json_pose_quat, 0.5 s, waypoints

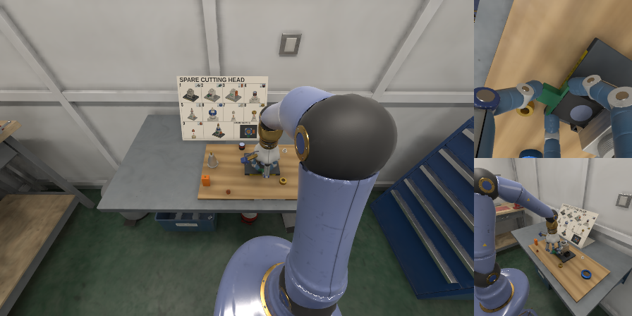R 445 20 82, 2 -2 -100, 100 -6 3, 34, tips 0 -20 145, 23 13 146, -25 13 146. Base. Camera 18 147 647, 66 -3 -75, -5 -100 0
{"arm": {"position": [0.445, 0.020, 0.082], "rotation": [0.017, 0.729, 0.684, 0.001], "gripper": 0.034, "thumb": [0.000, -0.020, 0.145], "index": [0.023, 0.013, 0.146], "middle": [-0.025, 0.013, 0.146]}, "base": [0.000, 0.000, 0.000]}

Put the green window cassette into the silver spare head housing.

{"arm": {"position": [0.453, 0.019, 0.082], "rotation": [0.018, 0.729, 0.684, 0.002], "gripper": 0.019, "thumb": [0.000, 0.003, 0.132], "index": [-0.011, -0.004, 0.125], "middle": [0.008, -0.005, 0.125]}}
